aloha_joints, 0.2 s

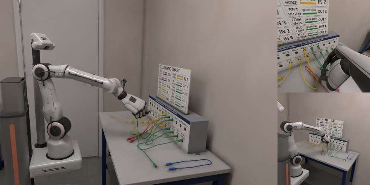R joints 23 -19 124 9 36 16, 564 -110 161, 38 40 -83, 67 -74 -5, 0, tips 24 52 154, 26 78 156, 9 64 89, -15 61 79, -31 59 72. Torso joints 284. Base. Camera 66 -1282 573, 37 91 -20, 93 -37 4
[0.398, -0.335, 2.166, 0.164, 0.627, 0.279, 0.00, 0.024, 0.052, 0.154, 0.026, 0.078, 0.156, 0.009, 0.064, 0.089, -0.015, 0.061, 0.079, -0.031, 0.059, 0.072, 0.284, 0.000, 0.000, 0.000]

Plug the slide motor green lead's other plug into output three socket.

[0.373, -0.322, 2.143, 0.027, 0.596, 0.508, 0.00, 0.028, 0.073, 0.143, 0.030, 0.060, 0.145, 0.009, 0.064, 0.089, -0.015, 0.061, 0.078, -0.031, 0.060, 0.072, 0.284, 0.000, 0.000, 0.000]
